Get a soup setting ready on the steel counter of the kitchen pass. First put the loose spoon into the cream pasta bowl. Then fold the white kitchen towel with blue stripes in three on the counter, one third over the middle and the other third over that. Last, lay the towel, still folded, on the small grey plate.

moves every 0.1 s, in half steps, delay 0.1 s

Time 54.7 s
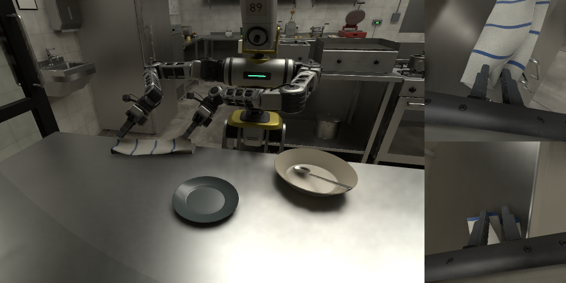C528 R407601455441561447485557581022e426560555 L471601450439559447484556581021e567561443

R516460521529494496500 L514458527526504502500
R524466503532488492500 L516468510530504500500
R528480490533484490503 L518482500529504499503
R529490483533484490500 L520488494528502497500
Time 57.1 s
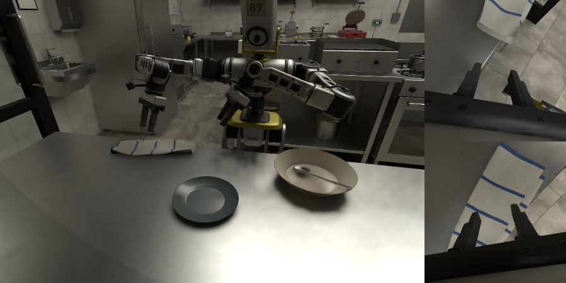C528 R439589445473593474432501574051e423545525 L509584449446584491482500598045e603562433

R553502488497466504500 L591484489501490493500
R554502490496466502500 L591486489503490492500
R556502491495466503500 L593486488503492492500
R562500493494466505504 L593486488503492492500
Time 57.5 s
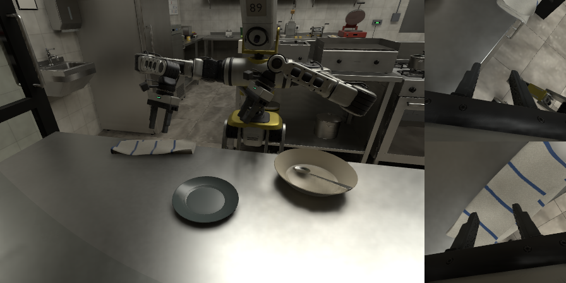C528 R450589443478591466416500554056e424545522 L528581446451586488476500597048e620560434

R563500496494464505500 L592486490503490492500
R564502498494464505500 L591488489503490492503
R564502501494466505500e505488484 L591488489503490492500
R564502501496468505504 L589488490503490492500
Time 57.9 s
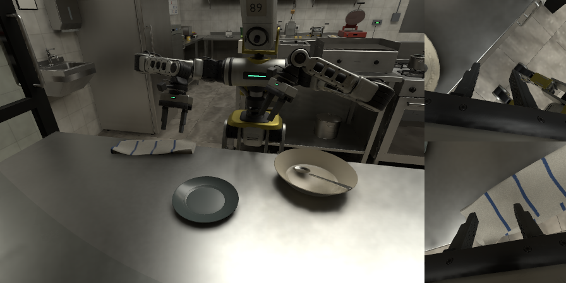C528 R464590441484589456405498530060e424544519 L548578444457589486469500595051e637559440

R554502499496472505500 L577488492503492494500
R540502499497478504500 L558492495502494495500
R522500500498488501500 L532496497
hold
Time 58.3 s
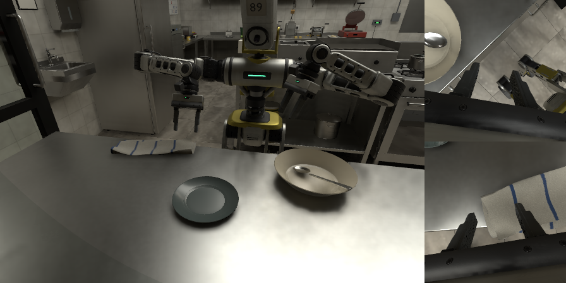C528 R475590441491587451401495510064e425542515 L565576442461591485463500593051e651558448

L499500498502500499500
hold
R500500500500500500500
R500506500500500500503
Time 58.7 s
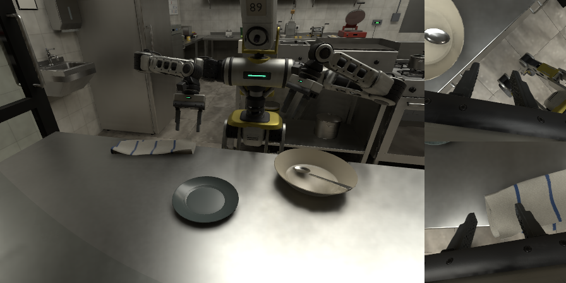C528 R476590441492587451400495508064e425542515 L566576442462591485463499593051e651557449

R499532494
R497560490 L500500500
R498566492
R500556496
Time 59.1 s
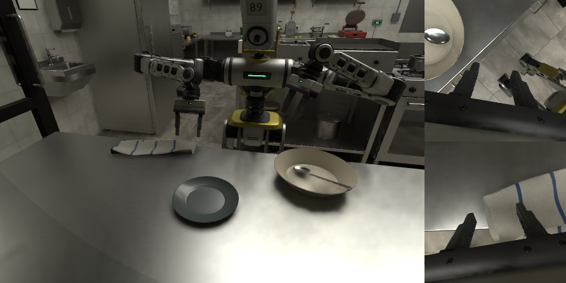C528 R476597440492587451400495508067e425544514 L566576442462591485463499593051e651557448

R501546497
R500542500
R500526500
Re501498497
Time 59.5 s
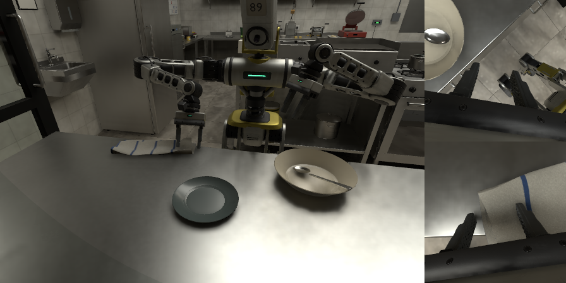C528 R476607440492586450400495508066e425548512 L566576442462591485463500593051e651557448

hold
hold
R494514501503500501490
R488516502503500501479
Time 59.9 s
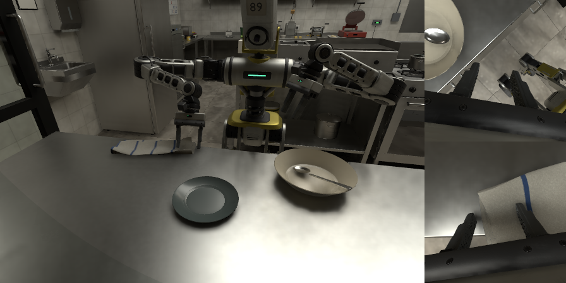C528 R476607440492586450400496508067e425548513 L566576442462591485463500593051e651557449

R483516502
R483516502503500501490
R480516501503502501490
R483516502504502498490
